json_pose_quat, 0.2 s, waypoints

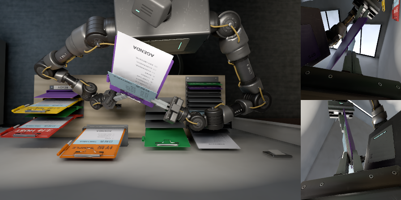R 326 -182 1191, -9 78 62, -73 38 -57, 12. L 364 -49 1260, -48 -87 7, 86 -45 26, 0. Base. Camera 391 -56 2106, -4 -1 -100, 6 100 -1
{"right": {"position": [0.326, -0.182, 1.191], "rotation": [0.819, -0.412, 0.136, 0.374], "gripper": 0.012}, "left": {"position": [0.364, -0.049, 1.260], "rotation": [0.452, 0.626, 0.268, -0.576], "gripper": 0.000}, "base": [0.000, 0.000, 0.000]}

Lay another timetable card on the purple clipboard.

{"right": {"position": [0.325, -0.182, 1.192], "rotation": [0.820, -0.409, 0.137, 0.376], "gripper": 0.000}, "left": {"position": [0.363, -0.049, 1.257], "rotation": [0.453, 0.626, 0.268, -0.576]}}
